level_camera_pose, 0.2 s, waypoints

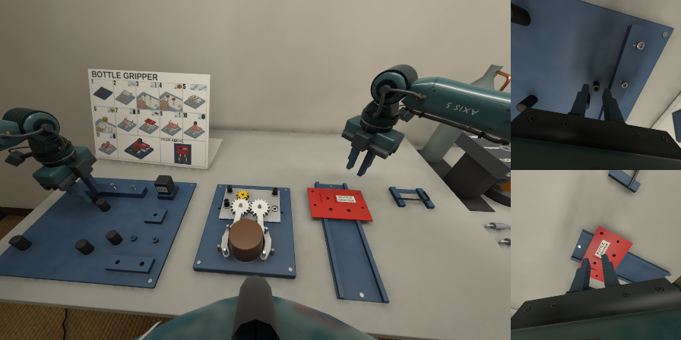R 261 341 388, 0 100 0, 58 0 -82, 22. L -446 409 358, 0 100 0, 8 0 100, 26. Base. Head 0 42. Camera 1279, 0 67 74, 100 0 0
R565585347500600500558500418022 L388602340500600500508500600026 B500500500 E500500

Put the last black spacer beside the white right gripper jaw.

R565585347500600500556500417022 L388607340500600500510500600026 B500500499 E499500
